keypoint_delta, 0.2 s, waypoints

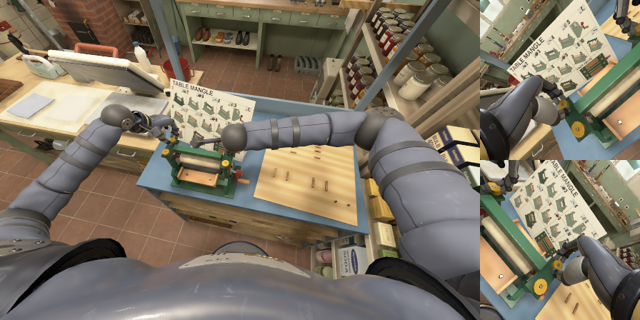R -40 526 367, 0 100 -1, -13 1 99, 16, tips 15 31 124, 24 62 125, 7 63 125, -10 40 60, -21 40 54. L -265 526 417, -1 100 -1, -42 -1 -91, 15, tips 22 -32 123, 23 -63 126, 5 -60 124, -9 -40 61, -21 -40 55. Base. Camera 747, 0 85 52, 100 0 0

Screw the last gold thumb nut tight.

R500500500493500516511500485t504535484i497485494m498482491r500501498l500501498 L500500499501501519503500482t494469486i498520492m500513493r500500498l500500498 B500500500
